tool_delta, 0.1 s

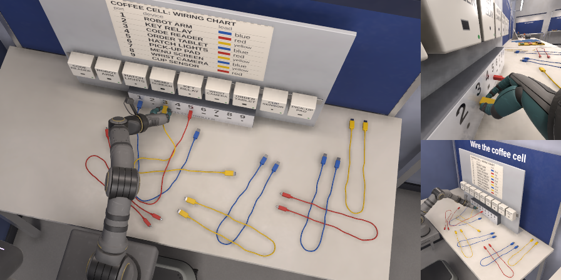R -162 1700 785, 18 66 73, 97 0 -24, 5, tips 14 26 104, 13 51 105, 5 38 53. Base. Camera 1755, 0 93 37, 100 0 0

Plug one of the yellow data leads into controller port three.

R500500500500500500503t500498500i500502500m500500500 B500500500
